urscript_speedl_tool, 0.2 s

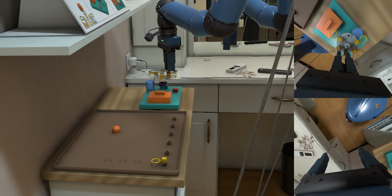R 352 324 1521, 0 100 0, -48 0 -88, 94. L 72 355 1307, 3 100 2, -40 0 91, 15. Base. Camera 481, -2 34 94, 100 5 0

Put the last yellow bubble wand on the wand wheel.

speedl(in_tool([0.000, 0.000, 0.000, 0.00, 0.00, 0.00]), a=5) # right
rq_move(0) # right
speedl(in_tool([0.070, -0.141, -0.019, -0.03, -0.06, -0.81]), a=5) # left
rq_move(182) # left
set_base([0.000, 0.000, 0.00])
